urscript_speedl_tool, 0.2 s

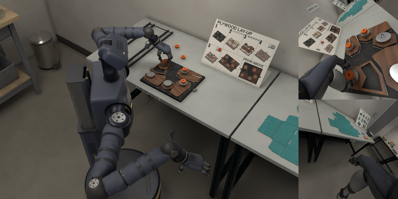R 141 1195 719, 0 100 0, 100 0 8, 96, tips 15 -12 123, 21 106 124, 4 106 125, -13 107 122, -28 104 102. L 45 1283 1590, 0 100 2, -97 0 25, 24, tips 15 -27 124, 24 -66 125, 7 -66 125, -10 -43 56, -22 -42 51. Base. Camera 1351, -3 72 69, 100 4 0

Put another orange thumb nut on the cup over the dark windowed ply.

speedl(in_tool([0.000, 0.000, 0.000, 0.00, 0.00, 0.00]), a=5) # right
rq_move(0) # right
set_thumb([0.000, 0.000, 0.000]) # right
set_index([0.000, 0.000, 0.000]) # right
set_middle([0.000, 0.000, 0.000]) # right
set_ring([0.000, 0.000, 0.000]) # right
set_little([0.000, 0.000, 0.000]) # right
speedl(in_tool([0.001, 0.000, 0.002, -0.02, 0.00, 1.76]), a=5) # left
rq_move(230) # left
set_thumb([0.000, 0.000, 0.000]) # left
set_index([0.000, 0.000, 0.000]) # left
set_middle([0.000, 0.000, 0.000]) # left
set_ring([0.000, 0.000, 0.000]) # left
set_little([0.000, 0.000, 0.000]) # left
set_base([0.000, 0.000, 0.00])
